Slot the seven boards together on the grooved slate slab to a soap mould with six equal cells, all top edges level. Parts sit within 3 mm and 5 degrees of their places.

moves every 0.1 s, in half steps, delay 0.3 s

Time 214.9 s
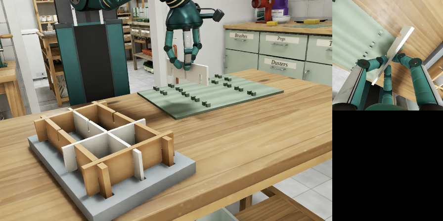C521 R506536431500600500414501448014t500490653i516509653m484509653e440487464

R459494449498536501500
R458496450498536501500
R456498451498538501500
R454498452498538501500
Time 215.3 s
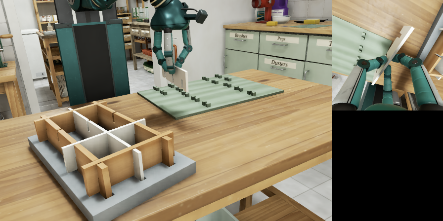C521 R497535420501600501404501473014t500490653i516509653m484509653e439487466

R452500453498536501500
R451500456499536503500
R454500456501536502500
R454498456500538500500
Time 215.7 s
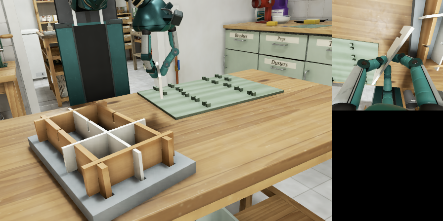C521 R488535410501600500400501500014t500490653i516509653m484509653e438487467

R451498456498538501500
R451498458498536501500
R451500463498536501500
R449502464499536503500
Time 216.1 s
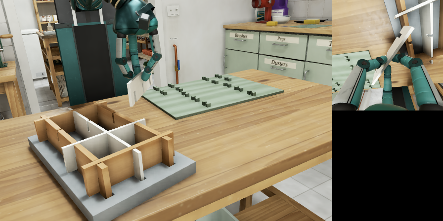C521 R478534401501600501404500528014t500490653i516509653m484509653e439487467

R447502465499536503500
R449502464498536501500
R451504467498536501500
R454504468501534502500
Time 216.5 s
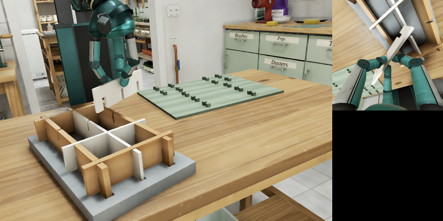C521 R467535393500600500415500552014t500490653i516509653m484509653e439487466

R459504470501528502500
R466508475498522501500
R474512482498518501500
R483512489498512501500
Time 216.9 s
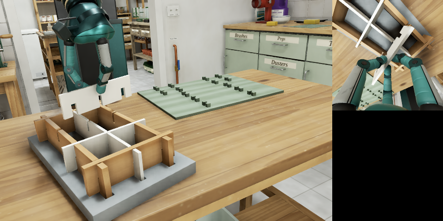C521 R457536386500600501430500571014t500490653i516509653m484509653e439487463

R489510492500508500500
R495506496
hold
hold
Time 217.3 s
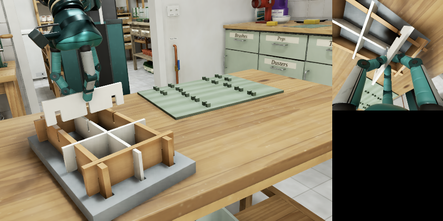C521 R453538383500600500437500578014t500490653i516509653m484509653e439487462

hold
R502502499501498502500
R503504494
R503506494
R502508495
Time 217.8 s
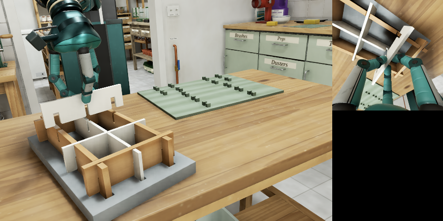C521 R453539382500600500437499578014t500490653i516509653m484509653e439487462

R499508498
R500508500
R501510502
R501510502
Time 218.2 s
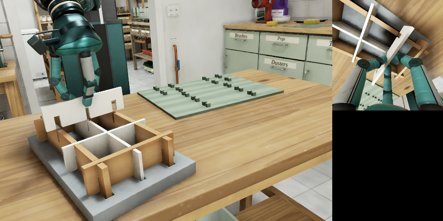C521 R453540381499600501437499578014t500490653i516509653m484509653e439487460

R500510500
R500512500
R499512498
R500512500
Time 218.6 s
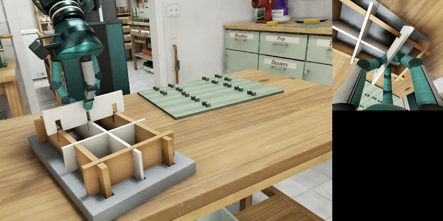C521 R453542382499600501437499578014t500490653i516509653m484509653e439487461

R499512498
R500508500
hold
hold
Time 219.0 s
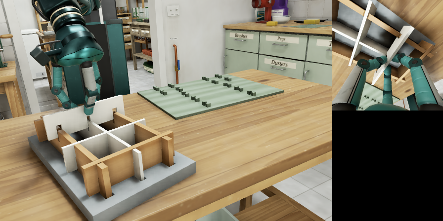C521 R453545381499600501437499578014t500490653i516509653m484509653e439487461

R500500500
R500502500
R500504500
R500504500
R500504500
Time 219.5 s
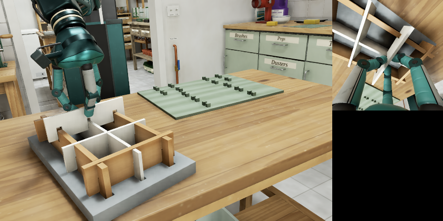C521 R453546381499600501437499578014t500490653i516509653m484509653e439487461

R500506500
R500506500
R500506500
R500506500
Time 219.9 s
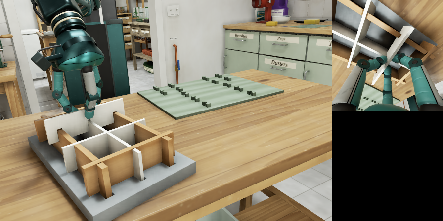C521 R453547381499600501437499578014t500490653i516509653m484509653e439487461

hold
hold
Rt500498500i502501500m498501500
hold
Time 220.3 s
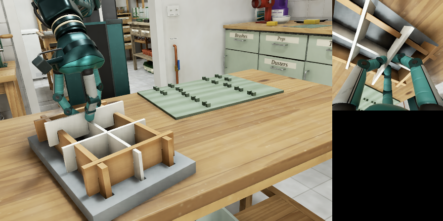C521 R453548381499600501437499578014t500490653i516509653m484509653e439487461

Rt500498500
Rt500498500i502501500m498501500
R500500500501500502500
Rt500498500i502501500m498501500
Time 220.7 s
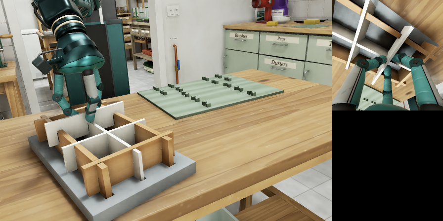C521 R453548381499600501437499578018t500488653i517510653m483510653e439487461

Rt500498500
Ri502501500m498501500
Rt500498500
Ri502501500m498501500
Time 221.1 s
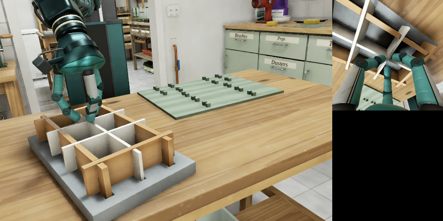C521 R453548381499600501437498578024t500485653i520511653m480512653e440487460

Rt500498500
Ri502501500m498501500
R500496500t500495499i498499500m502499500
R498482501t500490499i503501500m498501500
R500462504t500485500i507504500m493504500
R504440512499498498500t500483500i513507500m488507500
R510426519499496498500t500483500i515509500m485509500
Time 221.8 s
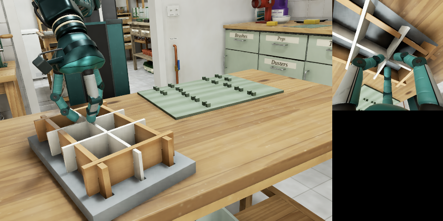C521 R453547381499600501437498578029t500480653i521512653m479512653e439487460

R515422528500494500500t500483500i516509500m484509500
R523424535500492500500t500483500i516509500m484509500
R532434544502492499500t500483500i516509500m484509500
R539444552502490499500t500483499i516509499m484509499
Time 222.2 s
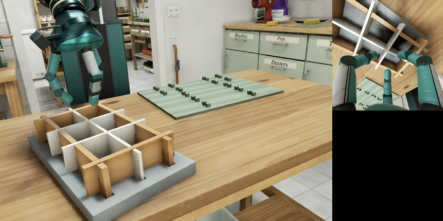C521 R454534384499600500435500576064t500459653i535520653m466520653e439487463

R534454552501490497500t500483499i516509499m484509499
R527464547501492497500t500484500i516509499m484509499
R521476534502494499500t500482500i516509500m484509500
R515484524502494499500t500490501
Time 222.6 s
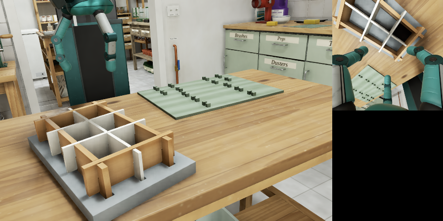C521 R461520394499600499430500572109t500437652i554531653m446531653e439487468

R509492513t500493500
Rt500497500
Rt500499500
hold
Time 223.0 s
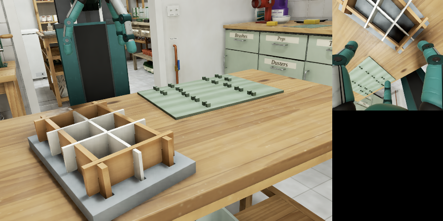C521 R465516401500600500427500568148t500418653i572542653m428542652e438487471

hold
hold
hold
hold
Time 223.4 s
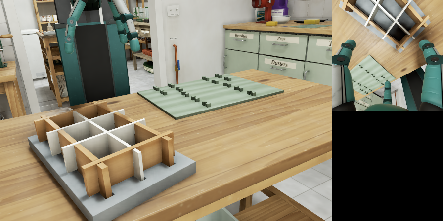C521 R465515401501600500427500568148t500416653i573542653m427542653e438487471

hold
hold
hold
hold
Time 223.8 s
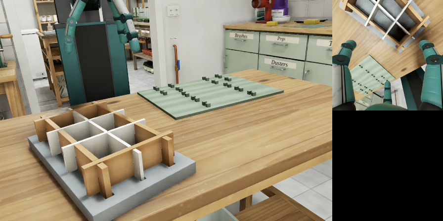C521 R465516401501600500427500568148t500416653i573542653m427542653e438487471

hold
hold
hold
hold
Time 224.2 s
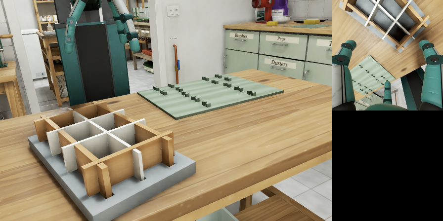C521 R465516401501600500427500568148t500416653i573542653m427542653e438487471

done
